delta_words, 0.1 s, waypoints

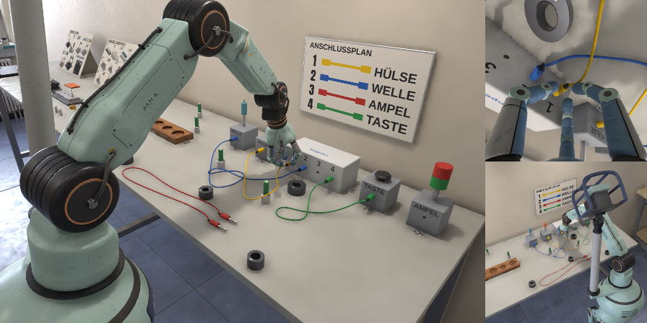R 143 514 1004, 25 94 23, -83 9 55, 25, tips 0 -22 146, 15 11 145, -16 12 146. Base. Camera 574, 0 46 89, 100 0 0

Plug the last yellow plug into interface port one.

R left 2 up 11 near 5 tipaway 0 open 9t500498501i510502502m496499501 B500500500
